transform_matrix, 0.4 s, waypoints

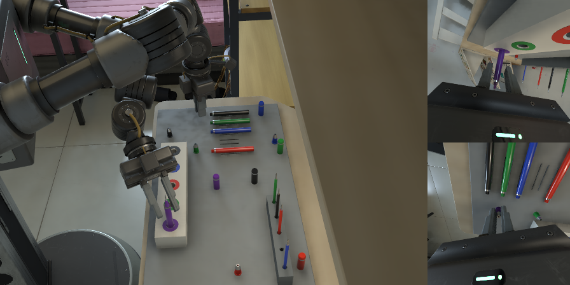R 536 -19 959, 0 0 -100, 17 -99 0, 11. L 394 -348 994, 21 -85 -49, 97 23 0, 26. Base. Camera 382 -942 1742, 14 70 -70, 97 -24 -4
right matrix: 0.986 0.167 0.002 0.536 0.167 -0.986 0.002 -0.019 0.002 -0.001 -1.000 0.959; gripper: 0.011
left matrix: -0.111 0.972 0.206 0.394 0.473 0.234 -0.849 -0.348 -0.874 0.003 -0.486 0.994; gripper: 0.026
base: 0.000 0.000 0.000

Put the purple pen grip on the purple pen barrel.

right matrix: 0.757 0.653 -0.005 0.524 0.653 -0.757 0.000 -0.047 -0.004 -0.003 -1.000 1.063; gripper: 0.000
left matrix: -0.109 0.972 0.206 0.394 0.473 0.233 -0.850 -0.348 -0.874 0.005 -0.486 0.994
